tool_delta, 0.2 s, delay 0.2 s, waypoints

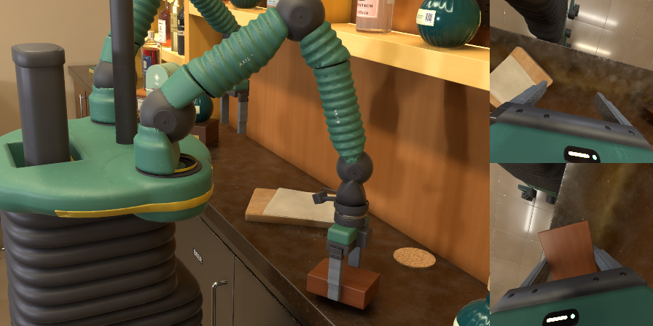R 223 643 1093, 0 100 0, 54 0 84, 88. L -25 473 1719, 0 100 0, -44 0 90, 110. Base. Camera 681, 1 33 94, 100 -2 0

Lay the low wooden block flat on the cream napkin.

R562579450500499499490 L500501500500500500500 B501499500
